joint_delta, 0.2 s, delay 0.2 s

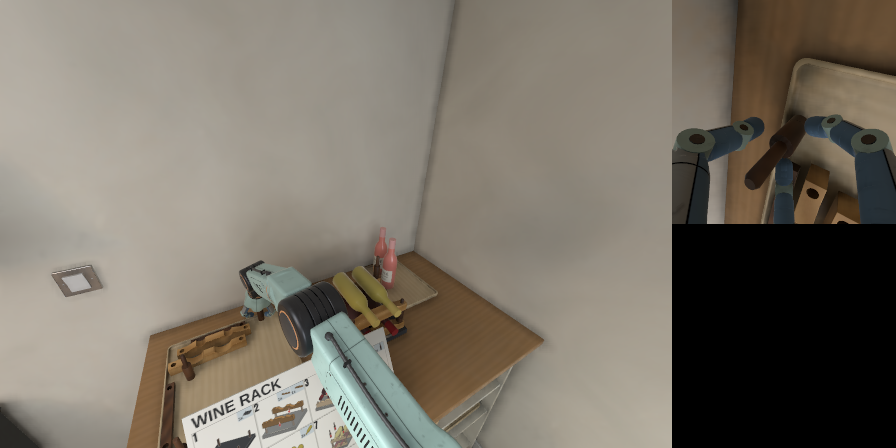R joints -10 66 45 -7 41 -148, 779 119 56, 41 0 -91, -87 31 -39, 44, tips 0 -29 147, 26 15 147, -26 15 147. Torso joints 320. Base. Camera 50 168 743, 80 -41 -44, -45 -89 0

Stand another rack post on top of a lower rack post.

R500504501499495501499t500500499i500500500m500501500
